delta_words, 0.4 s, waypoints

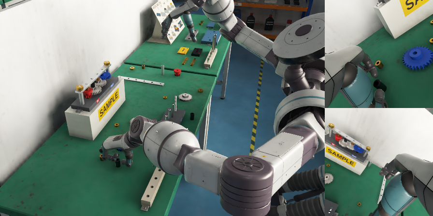R 77 506 1374, 0 100 0, -93 0 36, 119, tips 21 -13 152, 30 130 154, 6 130 155. L -180 858 918, -9 100 2, 95 9 -30, 19, tips 24 -30 133, 26 -85 135, 9 -54 93. Base. Camera 877, 0 55 84, 100 0 0

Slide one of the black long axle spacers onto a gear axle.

R right 0 L down 11 close 8t500496500i501508500m500500500 B500500500
